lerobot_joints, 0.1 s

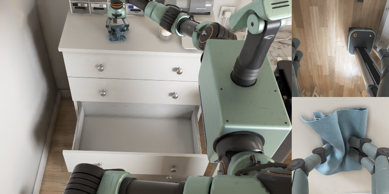R joints 33 58 49 46 -96 -34, 441 -702 969, 0 0 -100, 100 0 0, 24, tips 0 -21 145, 12 21 147, -12 21 147. L joints -2 146 114 -37 68 -76, 410 362 1253, 0 0 -100, 0 -100 0, 126, tips 0 75 145, 12 -74 147, -12 -74 147. Torso joints 769. Camera 332 583 2006, -3 -64 -77, -100 -1 4
{"right_j1.pos": 32.7, "right_j2.pos": 57.6, "right_j3.pos": 48.9, "right_j4.pos": 45.8, "right_j5.pos": -96.1, "right_j6.pos": -33.8, "right_grip.pos": 19, "right_thumb_x.pos": 0.0, "right_thumb_y.pos": -20.8, "right_thumb_z.pos": 145.0, "right_index_x.pos": 11.5, "right_index_y.pos": 20.8, "right_index_z.pos": 146.6, "right_middle_x.pos": -11.5, "right_middle_y.pos": 20.7, "right_middle_z.pos": 146.7, "left_j1.pos": -2.4, "left_j2.pos": 146.1, "left_j3.pos": 113.6, "left_j4.pos": -36.9, "left_j5.pos": 68.3, "left_j6.pos": -76.1, "left_grip.pos": 100, "left_thumb_x.pos": 0.0, "left_thumb_y.pos": 75.1, "left_thumb_z.pos": 145.4, "left_index_x.pos": 11.5, "left_index_y.pos": -74.1, "left_index_z.pos": 146.5, "left_middle_x.pos": -11.5, "left_middle_y.pos": -74.1, "left_middle_z.pos": 146.5, "t1.pos": 769.3}

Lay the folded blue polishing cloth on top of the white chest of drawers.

{"right_j1.pos": 32.8, "right_j2.pos": 57.3, "right_j3.pos": 48.4, "right_j4.pos": 45.6, "right_j5.pos": -95.7, "right_j6.pos": -34.1, "right_grip.pos": 30, "right_thumb_x.pos": 0.0, "right_thumb_y.pos": -29.8, "right_thumb_z.pos": 146.0, "right_index_x.pos": 11.5, "right_index_y.pos": 26.8, "right_index_z.pos": 146.6, "right_middle_x.pos": -11.5, "right_middle_y.pos": 26.7, "right_middle_z.pos": 146.7, "left_j1.pos": -2.5, "left_j2.pos": 146.4, "left_j3.pos": 113.5, "left_j4.pos": -36.6, "left_j5.pos": 68.2, "left_j6.pos": -76.2, "left_grip.pos": 100, "left_thumb_x.pos": 0.0, "left_thumb_y.pos": 75.1, "left_thumb_z.pos": 145.4, "left_index_x.pos": 11.5, "left_index_y.pos": -74.1, "left_index_z.pos": 146.5, "left_middle_x.pos": -11.5, "left_middle_y.pos": -74.1, "left_middle_z.pos": 146.5, "t1.pos": 769.0}
